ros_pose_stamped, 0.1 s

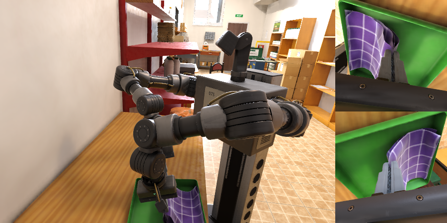R 432 14 894, -5 36 -93, -83 50 24, 3. L 521 145 896, -30 -1 -95, 79 -56 -24, 2. Base. Camera 807 539 1414, -54 -76 -36, -82 57 4
right_pose: {position: {x: 0.4319, y: 0.0135, z: 0.8940}, orientation: {x: -0.469, y: 0.864, z: 0.173, w: 0.067}}
right_gripper: {position: 0.0029}
left_pose: {position: {x: 0.5205, y: 0.1447, z: 0.8956}, orientation: {x: -0.872, y: -0.465, z: 0.136, w: 0.067}}
left_gripper: {position: 0.0025}
base: {forward: 0.0000, left: 0.0000, turn_left: 0.000}

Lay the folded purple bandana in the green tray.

right_pose: {position: {x: 0.4440, y: 0.0040, z: 0.8848}, orientation: {x: -0.464, y: 0.865, z: 0.181, w: 0.065}}
right_gripper: {position: 0.0014}
left_pose: {position: {x: 0.5332, y: 0.1359, z: 0.8864}, orientation: {x: -0.871, y: -0.466, z: 0.135, w: 0.076}}
left_gripper: {position: 0.0000}
